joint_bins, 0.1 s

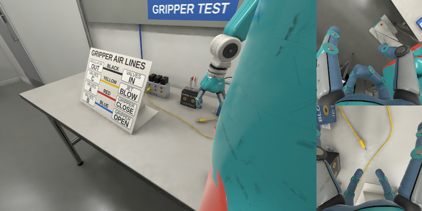R joints 40 105 -101 120 65 -28 -20, 191 -535 113, 5 0 -100, 54 84 2, 109, tips 0 -95 109, 95 0 109, 0 28 123, -28 0 123. L joints 113 32 -58 73 -69 115 -16, 414 47 605, 0 0 -100, 0 -100 0, 50, tips 0 32 123, 73 0 123, 0 -32 123, 17 0 79. Torso joints 659. Base. Head -57 35. Camera 123 -74 410, 44 -69 -58, -84 -54 0

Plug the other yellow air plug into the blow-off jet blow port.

128 126 127 125 133 127 111 222 128 128 128 128 128 128 128 128 128 128 128 128 128 128 128 128 128 128 128 100 128 128 128 128 128 128 128 128 128 128 128 128 128 128 128 128 128 128
